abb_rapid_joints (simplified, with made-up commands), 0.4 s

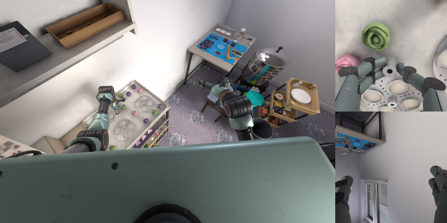R joints -18 19 140 3 -56 -73, 500 -270 1199, 91 0 -42, 0 100 0, 126, tips 0 -75 146, 12 74 147, -12 74 147. L joints 24 10 57 2 -82 10, 526 355 880, -3 12 -99, -97 -25 0, 15, tips 0 17 145, 12 -16 146, -12 -16 147. Torso joints 918. Base. Camera 115 -4 1658, 43 -3 -90, -7 -100 0
T_ROB_R: MoveAbsJ [-17.9,18.9,139.7,2.8,-56.4,-72.9], v10, fine, tool0;
T_ROB_R: g_MoveTo 126.1;
T_ROB_R: Set_thumb [0.0,-74.9,145.6];
T_ROB_R: Set_index [11.5,73.6,146.7];
T_ROB_R: Set_middle [-11.5,73.6,146.7];
T_ROB_L: MoveAbsJ [23.9,9.8,56.9,1.9,-82.3,10.3], v10, fine, tool0;
T_ROB_L: g_MoveTo 15.3;
T_ROB_L: Set_thumb [0.0,16.6,145.4];
T_ROB_L: Set_index [11.5,-15.6,146.5];
T_ROB_L: Set_middle [-11.5,-16.0,146.6];
Set_torso [917.8];
Set_base [0.0,0.0,0.0];

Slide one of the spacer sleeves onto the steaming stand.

T_ROB_R: MoveAbsJ [-17.9,18.9,139.7,2.8,-56.4,-72.8], v10, fine, tool0;
T_ROB_L: MoveAbsJ [23.3,10.1,60.0,2.2,-84.7,10.3], v40, fine, tool0;
T_ROB_L: g_MoveTo 0.0;
T_ROB_L: Set_thumb [0.0,0.0,138.4];
T_ROB_L: Set_index [11.5,-2.3,141.5];
T_ROB_L: Set_middle [-11.5,-2.5,141.6];
